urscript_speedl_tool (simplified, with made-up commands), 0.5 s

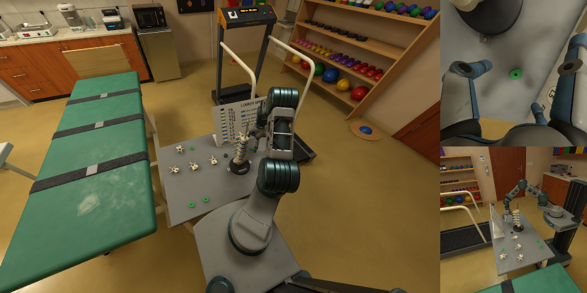R 244 785 656, 0 100 -1, 17 1 98, 119, tips 0 -68 157, 124 0 138, 0 70 158, -124 0 138. Base. Head -22 52. Camera 858, 0 78 62, 100 0 0

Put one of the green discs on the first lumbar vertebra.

speedl(in_tool([0.008, -0.001, 0.042, 0.00, 0.00, 0.00]), a=5)
rq_move(134)
set_thumb([0.000, 0.037, -0.007])
set_index([0.000, 0.000, 0.000])
set_middle([0.000, -0.035, 0.000])
set_ring([0.000, 0.000, 0.000])
set_base([0.000, 0.000, 0.000])
set_head([0.00, 0.00])
